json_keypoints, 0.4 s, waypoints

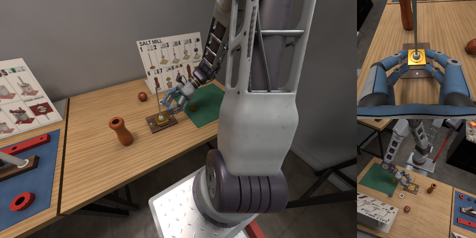R 694 -9 83, 1 82 -58, 100 -2 0, 35, tips 18 -25 146, 18 26 147, -18 26 147, -18 -26 147. Camera 299 153 483, 57 -31 -76, -48 -88 0
{"arm": {"points": [692.4, -106.9, 152.2, 666.4, -8.3, 83.3, 721.6, -9.3, 83.1], "thumb": [18.4, -25.4, 146.4], "index": [18.4, 25.9, 146.7], "middle": [-18.4, 26.3, 146.8], "ring": [-18.4, -26.0, 146.8]}}

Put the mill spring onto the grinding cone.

{"arm": {"points": [666.9, -173.8, 165.9, 639.9, -75.3, 97.1, 695.1, -75.8, 96.9], "thumb": [18.4, -24.6, 146.7], "index": [18.4, 24.9, 146.7], "middle": [-18.4, 24.7, 146.8], "ring": [-18.4, -24.9, 146.9]}}
